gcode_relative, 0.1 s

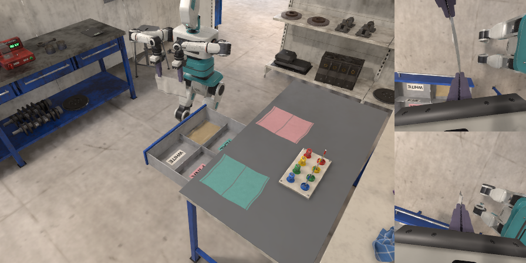R 413 -68 1012, 0 0 -100, -99 -14 0, 2. L 388 105 1013, 0 0 -100, -99 -13 0, 2. Base. Camera 1705 1170 2052, -60 -43 -67, -56 83 -2

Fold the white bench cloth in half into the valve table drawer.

T1 G91 G1 X0.0 Y0.0 Z0.0 A0.0 B0.0 C0.0 S1.7
T2 G91 G1 X0.0 Y0.0 Z0.0 A0.0 B0.0 C0.0 S0.0
M100 (base) 0.5 0.0 -1.6
